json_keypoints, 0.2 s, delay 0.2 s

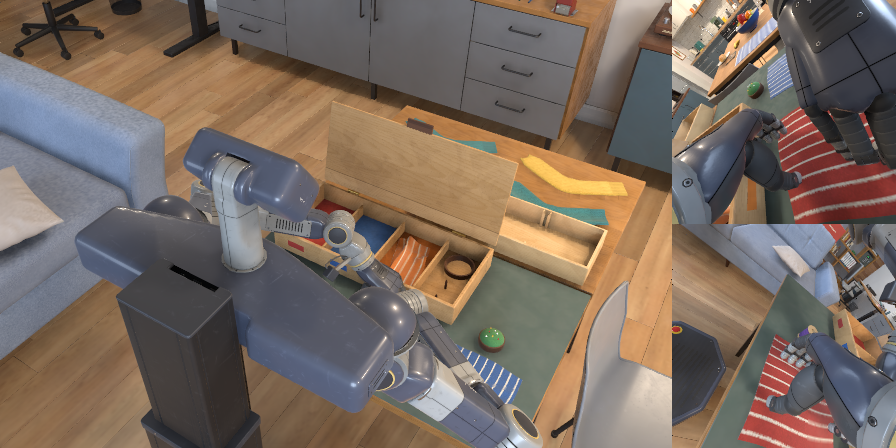R 293 -45 28, 1 2 -100, 11 99 2, 63, tips 15 8 124, 21 86 126, 4 86 125, -13 86 122, -28 89 109. L 422 -49 27, 0 -3 -100, -10 99 -3, 64, tips 15 -7 125, 21 -87 125, 4 -86 125, -12 -87 122, -28 -89 109. Base. Camera -506 -506 1207, 64 40 -66, 53 -85 0
{"right": {"points": [291.8, -47.1, 148.4, 287.9, -85.9, 27.5, 297.3, -3.2, 29.3], "thumb": [14.9, 7.7, 124.4], "index": [21.2, 86.0, 125.7], "middle": [3.9, 86.0, 125.5], "ring": [-12.9, 86.4, 121.6], "little": [-27.5, 88.6, 109.4]}, "left": {"points": [421.5, -45.5, 146.5, 417.3, -6.8, 25.4, 426.0, -90.7, 27.7], "thumb": [14.8, -7.2, 124.5], "index": [21.4, -86.8, 125.5], "middle": [3.9, -86.2, 125.4], "ring": [-12.2, -86.7, 121.9], "little": [-28.1, -89.2, 109.3]}, "base": [0.0, 0.0, 0.000]}

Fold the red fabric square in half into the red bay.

{"right": {"points": [291.5, -47.0, 145.1, 287.6, -85.7, 24.2, 297.1, -3.1, 26.1], "thumb": [15.0, 8.4, 124.3], "index": [21.2, 86.2, 125.7], "middle": [3.9, 86.1, 125.5], "ring": [-12.9, 86.6, 121.6], "little": [-27.5, 88.8, 109.7]}, "left": {"points": [421.4, -45.0, 142.4, 417.1, -6.1, 21.3, 425.9, -90.3, 23.6], "thumb": [14.9, -6.8, 124.5], "index": [21.4, -86.3, 125.5], "middle": [4.0, -86.4, 125.3], "ring": [-12.2, -87.3, 121.6], "little": [-27.8, -88.7, 109.4]}, "base": [-0.1, 0.0, 0.000]}
